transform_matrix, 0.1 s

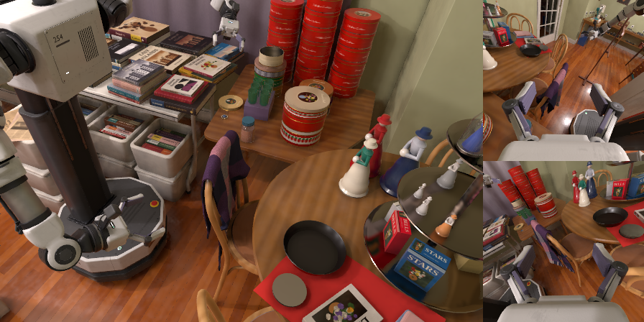R 626 -361 1007, 41 88 -24, 85 -47 -25, 96. L 513 368 1139, 37 -88 -30, -87 -44 21, 92. Camera 1000 -760 1671, -25 69 -68, 93 37 4
right matrix: 0.336 0.847 0.413 0.626 0.101 -0.468 0.878 -0.361 0.937 -0.253 -0.243 1.007; gripper: 0.096
left matrix: 0.319 -0.873 0.369 0.513 -0.180 -0.438 -0.881 0.368 0.930 0.214 -0.297 1.139; gripper: 0.092

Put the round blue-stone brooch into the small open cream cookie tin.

right matrix: 0.335 0.847 0.413 0.626 0.101 -0.468 0.878 -0.361 0.937 -0.252 -0.242 1.007
left matrix: 0.294 -0.901 0.319 0.506 -0.315 -0.407 -0.858 0.377 0.903 0.151 -0.403 1.112; gripper: 0.089
